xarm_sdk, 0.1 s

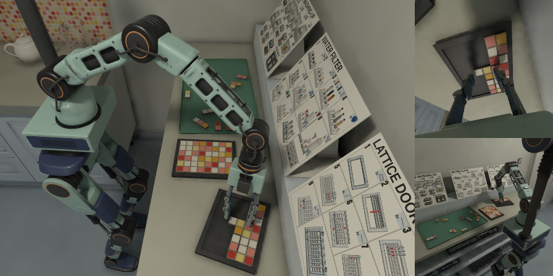R 586 -272 54, -8 -28 -96, 96 -28 0, 55. Base. Camera 515 -697 835, -4 69 -73, 100 7 1
arm.set_servo_cartesian([586.3, -272.1, 54.0, 179.8, 17.0, 73.9])
arm.set_gripper_position(339)
base.move(0.0, 0.0, 0.0)

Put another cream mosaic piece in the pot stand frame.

arm.set_servo_cartesian([583.4, -259.0, 65.6, 179.9, 16.8, 74.2])
base.move(-0.1, -0.2, 0.0)
